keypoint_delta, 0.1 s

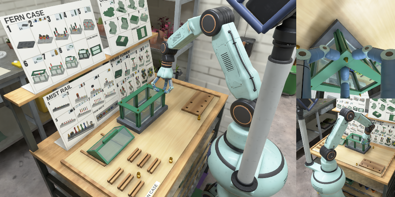R 87 674 1037, -10 96 -25, -31 -27 -91, 31, tips 0 -20 131, 18 11 133, -27 13 132. Base. Camera 810, 0 57 82, 100 0 0

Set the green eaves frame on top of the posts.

R501500500493496486503504513t499504499i481495488m524492481
